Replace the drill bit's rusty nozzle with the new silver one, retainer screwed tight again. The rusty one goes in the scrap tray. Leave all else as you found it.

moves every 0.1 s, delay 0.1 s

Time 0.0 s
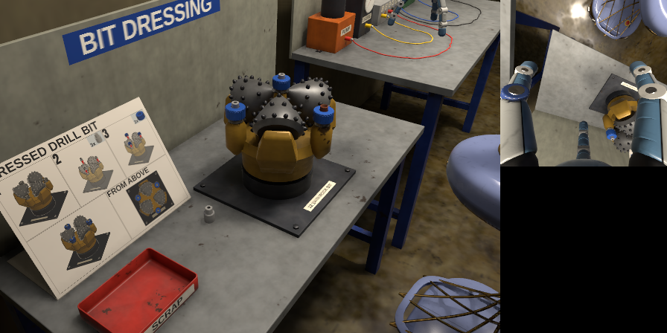C534 R620587556500600499435500424142t500418647i571541647m429541647e656516483

hold
B501503501
B504511504
B508521508
B512532512
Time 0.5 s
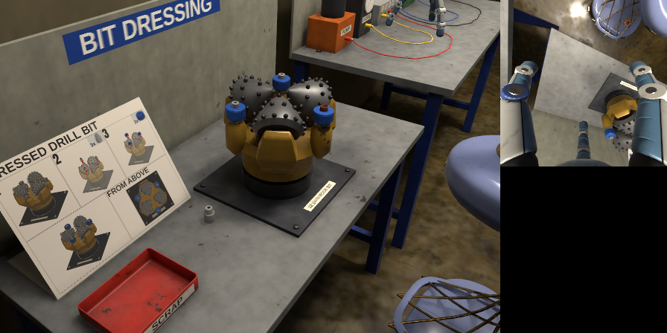C534 R617587554500600499435499424142t500418647i571541647m429541647e654516482

B515541515
B518550518
B520556521
B522562523
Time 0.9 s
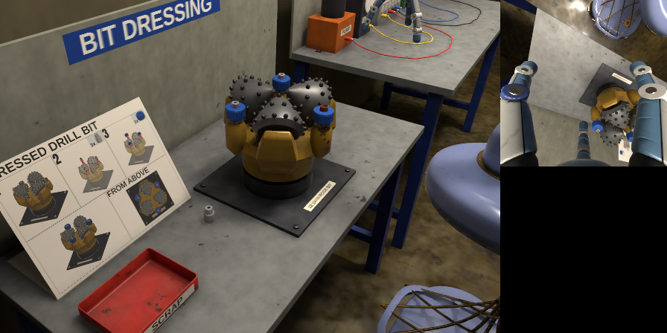C534 R596587542500600499439499421142t500418647i571541647m429541647e638516473

B523563523
B524565524
B523563524
B522562523
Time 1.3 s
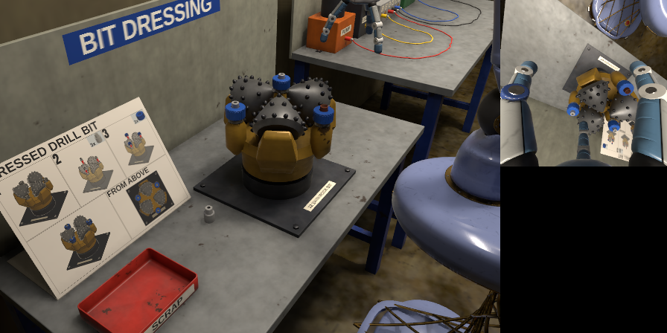C534 R566587521500600499445500417142t500418647i571541647m429541647e613516456

B520556520
B518549518
B515540515
B511531511
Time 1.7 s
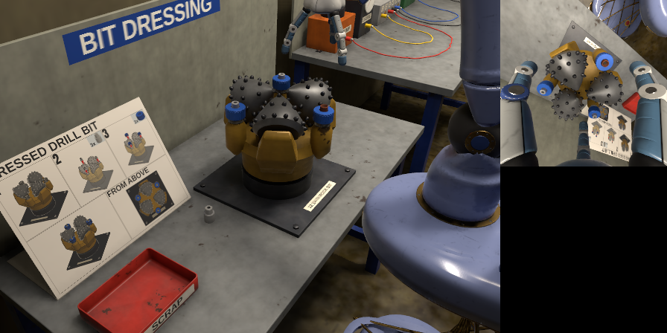C534 R542587503500600499449500414142t500418647i571541647m429541647e591516439

B507520507
B504510504
hold
hold
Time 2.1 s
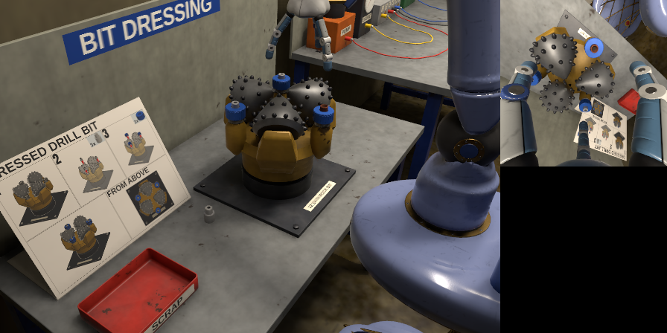C534 R534587496500600500451500413142t500418647i571541647m429541647e583516432

hold
hold
R506505496500521500500t500502500i498499500m502499500
R512510493500542500500t500508500i493496500m507496500
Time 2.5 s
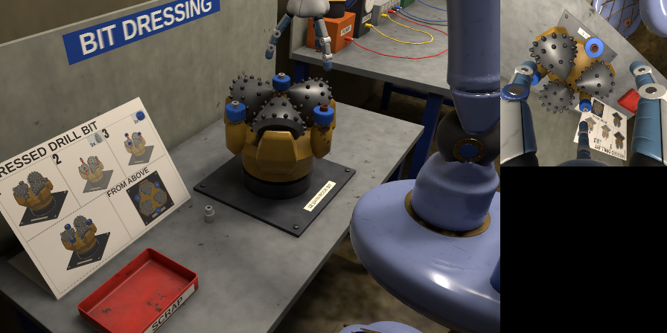C534 R534587496500600499449500414142t500418647i571541647m429541647e583516432

R514513491500552500500t500512500i490494500m510494500
R512512493500553500500t500511500i491495500m509495500
R511512494500553500500t500508500i491495500m509495500
R511512494500554500500t500506500i491495500m509495500
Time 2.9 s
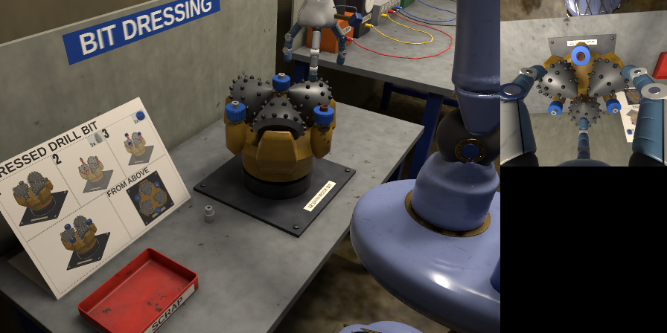C534 R540593493500600500404500471122t500431647i560535647m440535647e588515429

R510513495500554500500t500505500i491495500m509495500
R509512495500554500500t500505500i491495500m509495500
R509512495499553500500t500507500i491495500m509495500
R509514495499554500500t500508500i491494500m509494500
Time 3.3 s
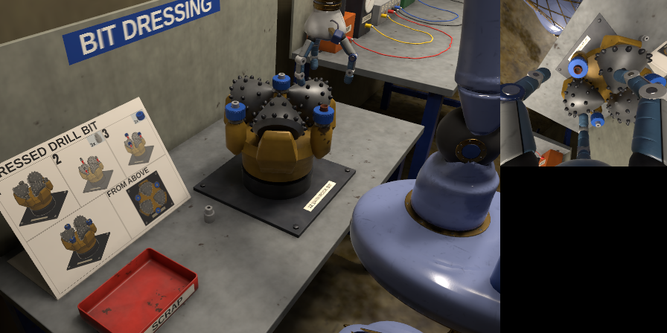C534 R544598490500600500412500547101t500438647i549529647m451529647e591514428

R507515496500554500500t500508500i491494500m509494500
R505516497500553500500t500508500i490494500m510494500
R504518498500548500500t500508500i496498500m504498500
R503518499500540500500t500508500i496498500m504498500
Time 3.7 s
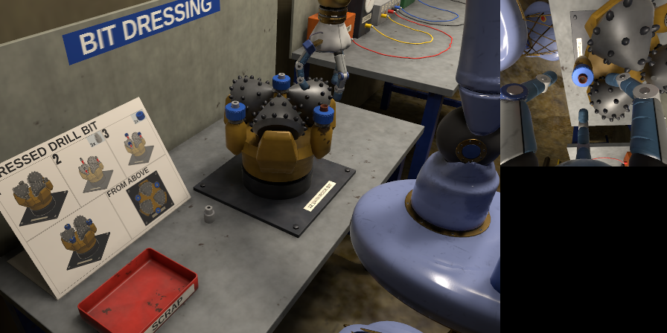C534 R546605488500600500470500595078t500448647i538522647m462522647e592514428

R501511500500525500500t500510500
R500504500t500505499i490494498m510494498
Rt500501500i499499500m501499500
Rt500502500
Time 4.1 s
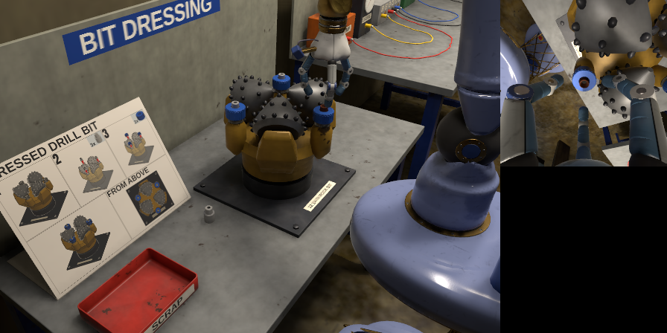C534 R546609488500600500499500600063t500457647i533519646m467519646e591514428

hold
hold
R500503501500521500500
R500507502500542500500
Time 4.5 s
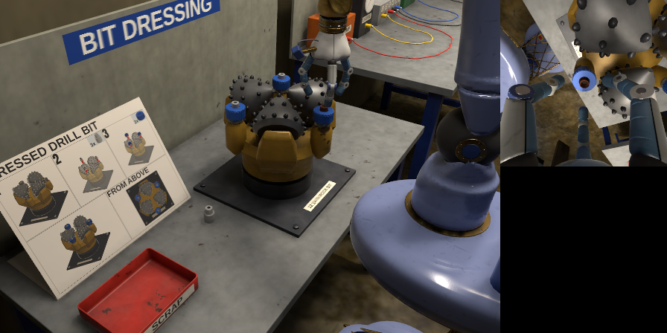C534 R546609488499600500501500600066t500459647i535520647m465520647e591514428

R500509502500551500500
R501508502501552500500
R501508501501553500500
R501508501500552500500
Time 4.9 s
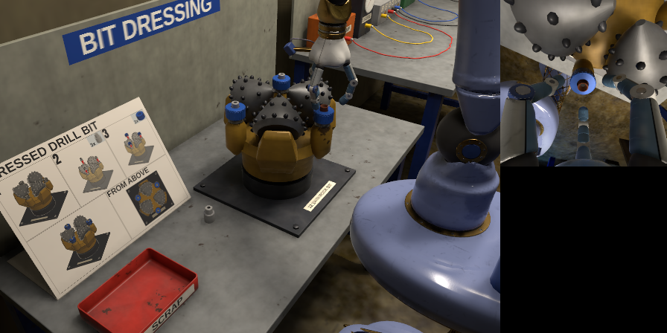C534 R546612489500600501568500573066t500459647i536520647m464520647e589515429

R500509500500552500500
R500509500500553500500
R500508500500553500500
R500508500500552500500e491501499
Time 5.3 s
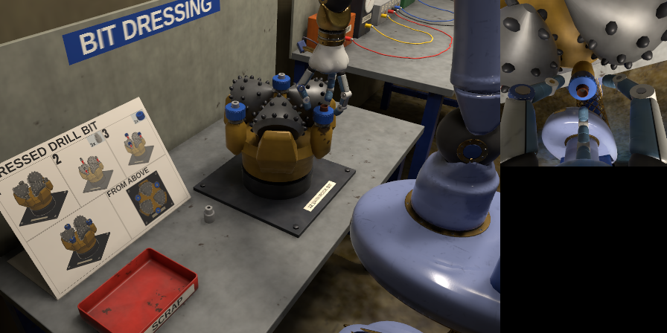C534 R546616490500600500600500506066t500459647i536520647m464520647e586515430

R500509500500552500500e491502498
R500508500501549500500e492502498
R500506500500540500500e494501499
R500504500500529500500
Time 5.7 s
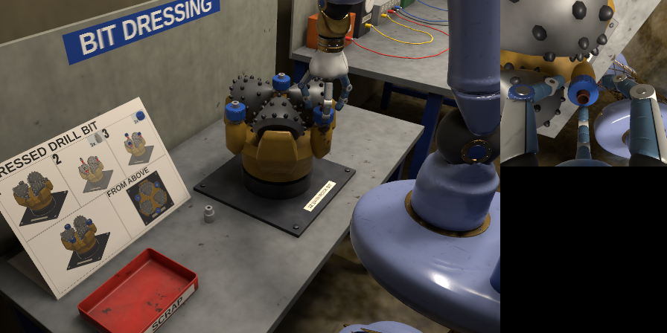C534 R547620490501600500579500438066t500459647i536520647m464520647e583516429

R500504500500523500500
R500504499500521500500e484503492
R500503500500519500500e473506485
R498501500501511500500
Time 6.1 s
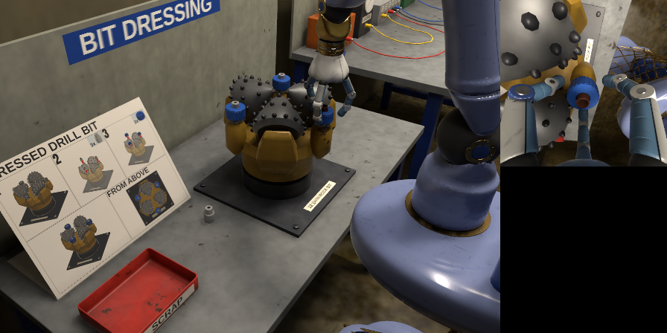C534 R547621490500600500553499415066t500459647i536520647m464520647e579516428

hold
R501499501500500500500
hold
hold
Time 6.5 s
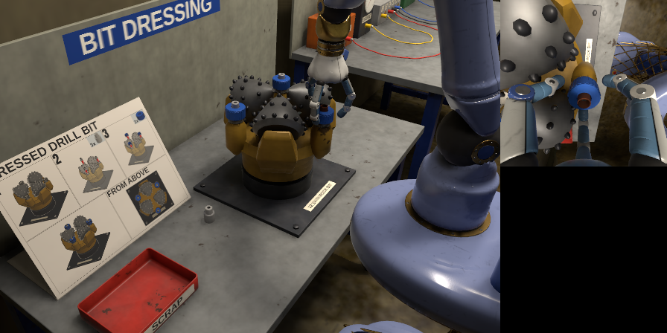C534 R547621490500600500548500412066t500459647i536520647m464520647e575517425

hold
R500500499t500504500i496498500m504498500e496501497
R500500498500499500500t500506500i495498500m505498500e495501496
Ri495498500m505497500e497501497
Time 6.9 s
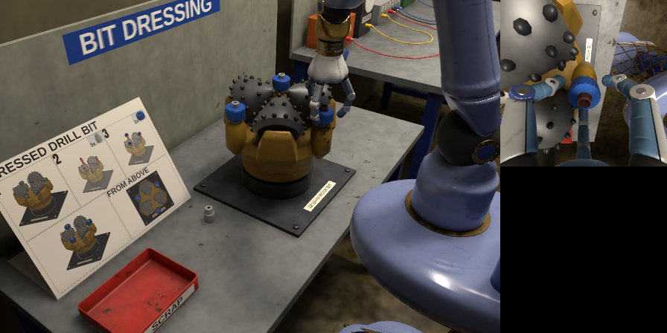C534 R546621490500600500548500412062t500461647i534519647m466519647e574517425

Rt500506500i495497500m505497500
Rt500506500i495497500m505497500
Rt500506500i495497500m505497500
Rt500506500i495497500m505497500
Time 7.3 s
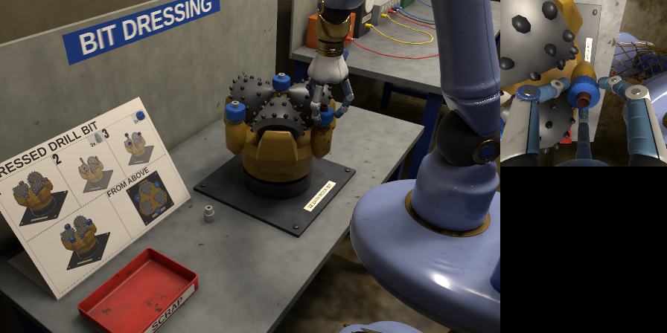C534 R546621490501600500549500413048t500469647i528516647m472516647e574518424

Rt500501500i495497500m501500500
Rt500506498i492496497m508495497
Rt500517493i480489490m521488490
Rt500526488i469483482m532482482
Rt500528486i467481479m534480479
Rt500527487
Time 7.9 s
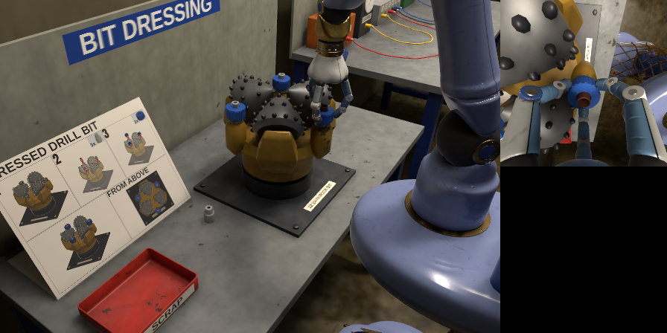C534 R546622490501600500549500413042t500471646i525514647m474515646e573518424

hold
Ri468482480
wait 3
R500499499
R500498499
hold
hold
R500498499500495500500e498500498
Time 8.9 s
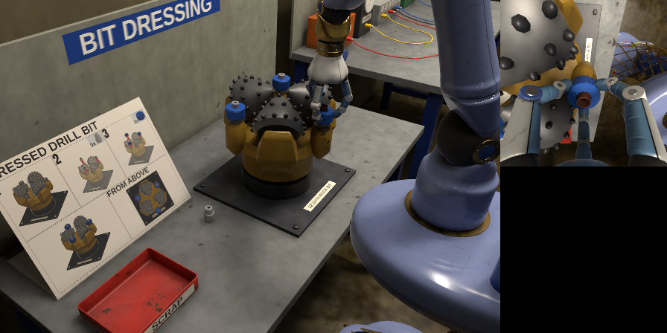C534 R546622490501600500549500413041t500472646i525514646m475515646e574518424

R500498499500488500500e496501497
R500498499500483500500
R500498499500479500500
R500498500500476500500
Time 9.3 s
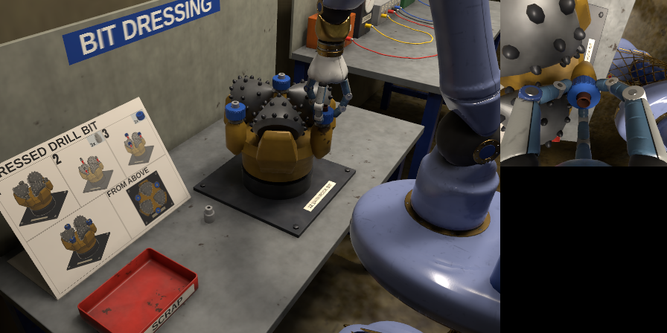C534 R546622490501600500563500423041t500472646i525514646m474514646e573518424

R500498500500473500500
R500498499500469500500
R500498499500465500500
R500498499500459500500
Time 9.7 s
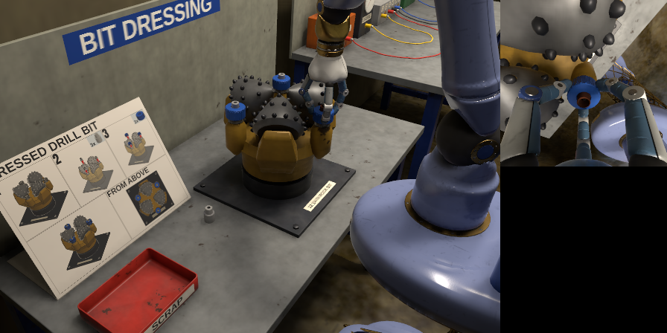C534 R546622489501600500589500455041t500472646i525515646m474514646e575517425

R500498499500455500500
R501498499500450500500
R501498499500447500500
R501498499500446500500
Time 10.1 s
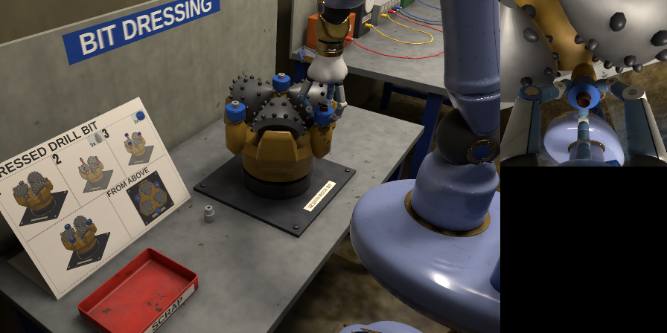C534 R546621489500600501598500519041t500472646i524515646m474514646e579516427

R501498499500445500500
R501498499500445500500
R501498500500446500500
R501498500500445500500
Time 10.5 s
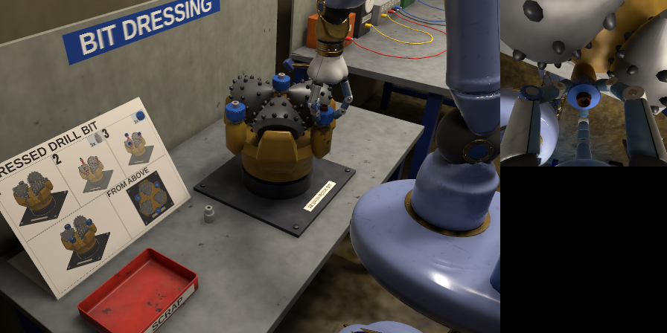C534 R546621488500600501556499583041t500472646i524515646m474514646e581516429

R501498500500445500500i469480480
R501498500500446500500
R500498500500447500500
R500498500500446500500
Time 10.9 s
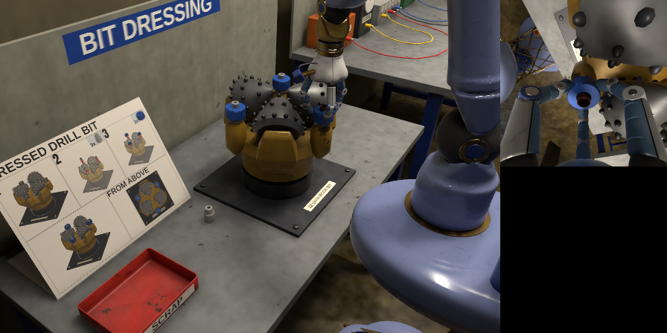C534 R547621488499600501481499598041t500472646i525514646m474514646e583516430

R500498500500445500500
R500499500500446500500
R500499500500446500500
R500499500500446500500
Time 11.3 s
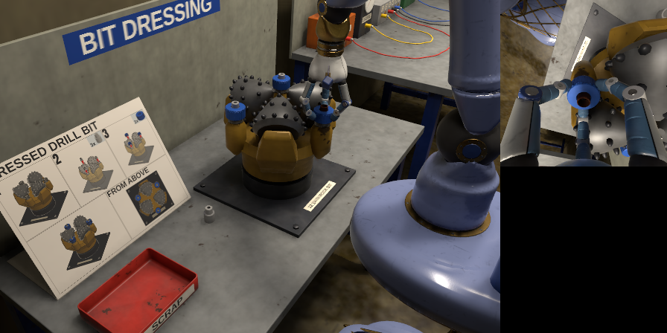C534 R547621488499600500417499556041t500472646i524514646m474514646e584515431

R500499500500446500500
R500499500500446500500
R500499500500445500500
R500499500500445500500
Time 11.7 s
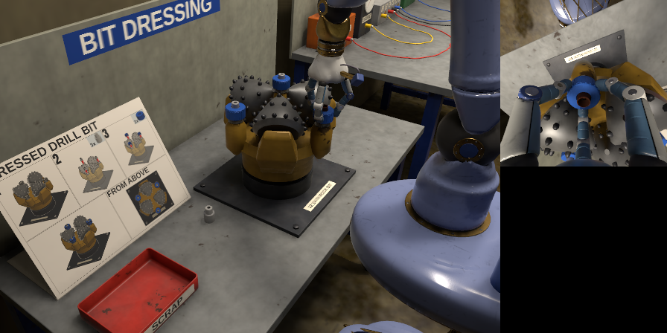C534 R547621489500600500402499481041t500472646i524514646m474514646e585515431

R500499500500446500500
R500499500500446500500
R499498500500446500500
R499499500500446500500
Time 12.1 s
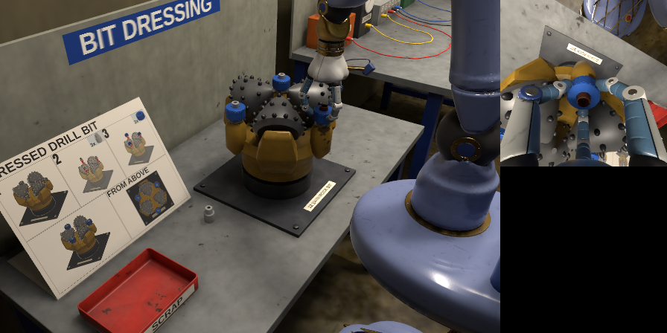C534 R547621489500600499444499417041t500472646i524514646m474514646e586515432

R500499499500445500500
R500498499500446500500
R500498499500449500500
R500498499500464500500m533482480
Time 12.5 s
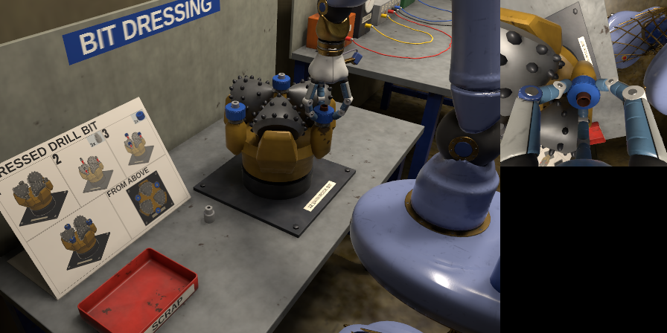C534 R547621490501600500519499402041t500472646i525514646m474514646e586515433

R500499499500481500500
R500499499500490500500
R500499499500492500500e506500503
R500499499500492500500e511500507
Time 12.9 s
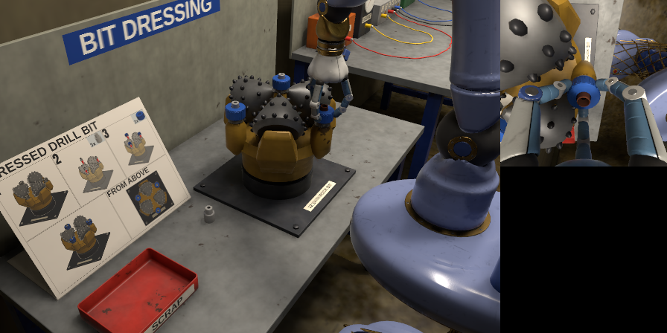C534 R546621490501600500546500411041t500472646i525514646m475514646e587515433

R501499499500492500500e514500510
R501500499500492500500e514500511
R500499499500492500500e515501512
R500499499499492500500e515502512
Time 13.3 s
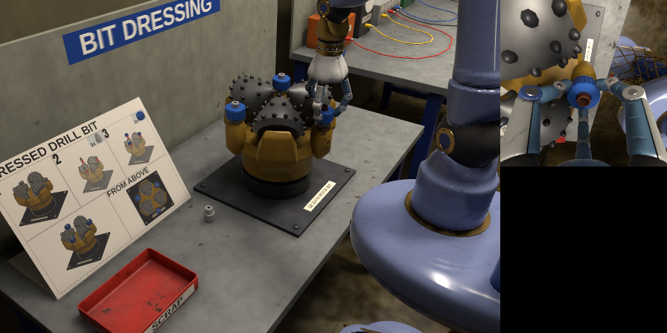C534 R546621490501600500556500417041t500472646i525514646m475514646e591515436

R500499499499492500500e515502512
R500499499500492500500e514502511
R500499499500492500500e514502511
R500499499500492500500e513502510
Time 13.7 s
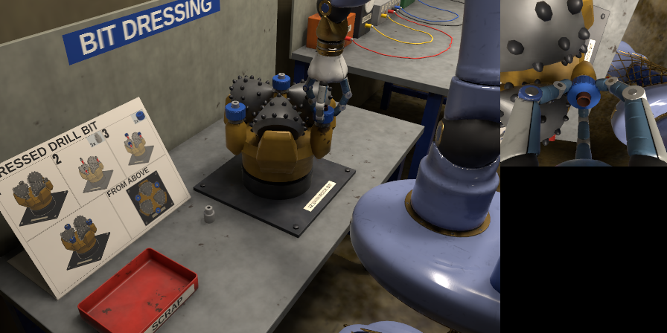C534 R546621490501600500566500425041t500472646i525514646m475514646e597516442

hold
hold
hold
Rt500518493i478487489m523487489
R501499499500502500500t500504498i494497498m506497498e504501502
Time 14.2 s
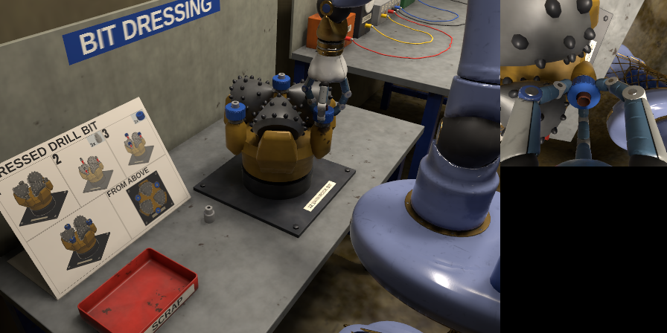C534 R546621490501600501570500429041t500472646i525514646m475514646e601517444

Rt500499500i501500500m499500500e505501504
R500499500499502500500t500499500i501501500m499501500
R500499500500502500500t500499500i501501500m499501500
R500500500500506500500t500499500i501502500m498501500e504502503
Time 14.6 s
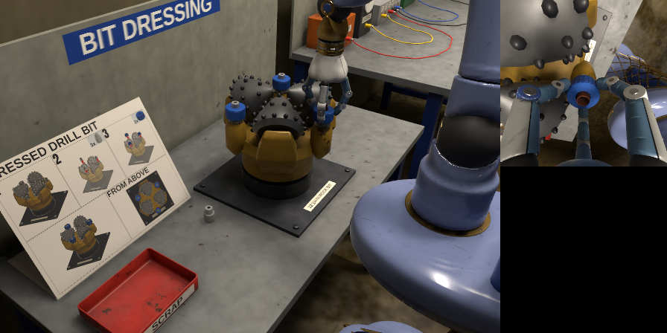C534 R546621489501600500569500427046t500469647i527514647m473515647e602517446

R500500499500524500500t500494500i505504500m495503500
R500500500500543500500t500493500i506505500m495503500
R499500499500554500500t500495500i504503500
R500499500500556500500
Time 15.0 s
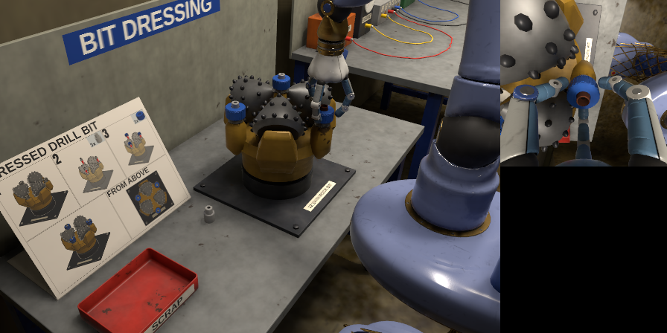C534 R547621489501600500542500409056t500464647i531518647m469518647e601517445

R501499501500556500500t500501500
R500499500500556500500t500501500
R500500500500557500500
R500500500500556500500
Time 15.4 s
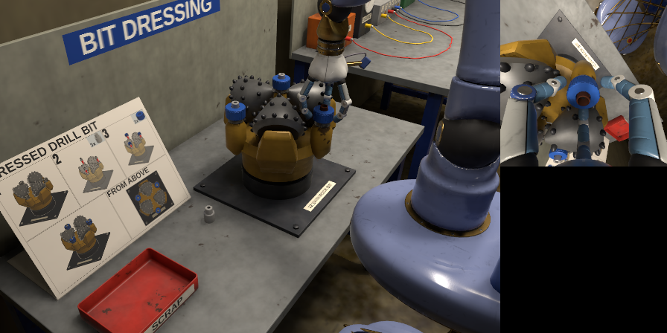C534 R547621489500600500463500407059t500462647i533519647m467519647e597516441

R500500500500556500500
R500500500500557500500
R500500500500557500500
R500499500500556500500
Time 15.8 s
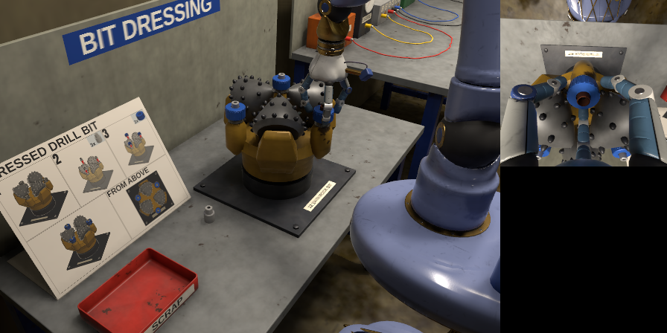C534 R547621489500600500407500464059t500463647i533519647m467519647e595516439

R500499500500556500500
R500499500500556500500
R500500501500556500500
R500500501500556500500
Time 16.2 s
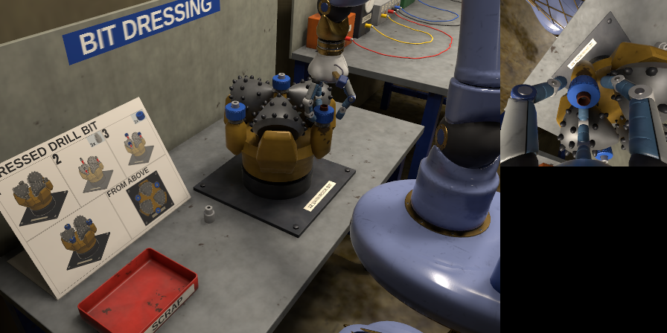C534 R547621488500600500410500543059t500463647i533519647m467519647e594516438

R500500500500556500500
R500500500500556500500
R500500500500556501500e501500501
R500500500500556501500
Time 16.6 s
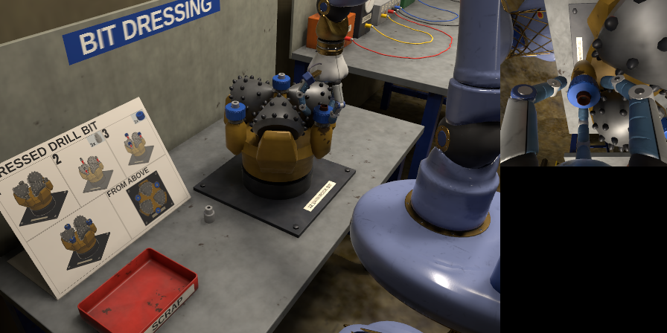C534 R547621488500600500469500595059t500463647i533519647m467519647e593516438

R500500500500556500500
R500500500500556500500
R500500500500556500500
R500500500500556500500
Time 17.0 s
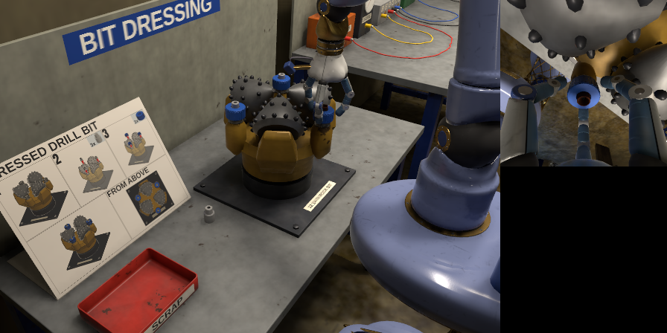C534 R546621489500600500548500588059t500463647i533519647m467519647e593515438

R500499500500557500500
R500499500500557500500
R501500499500556500500
R500500499500556500500
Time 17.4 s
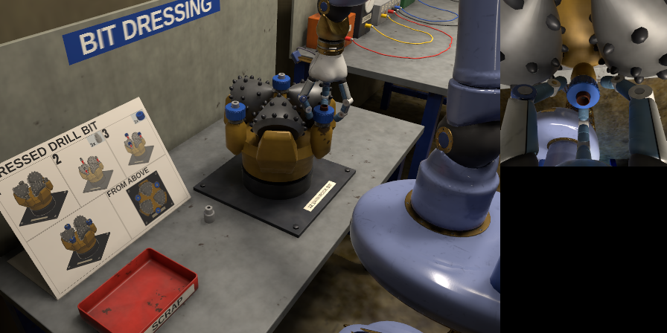C534 R546621489500600500597500525059t500463647i533519647m467519647e592515437

R500500500500556500500
R500500500500553500500
R500500500500537499500
R500500500500519499500
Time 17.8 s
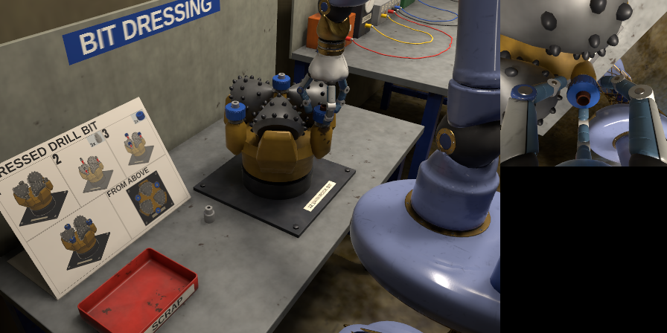C534 R546621489500600500585500448059t500463647i533519647m467519647e591515436

R500501500500510499500
R500500500500509500500e491500493
R500500500500509500500e486500489
R499499500500508500500e484500487
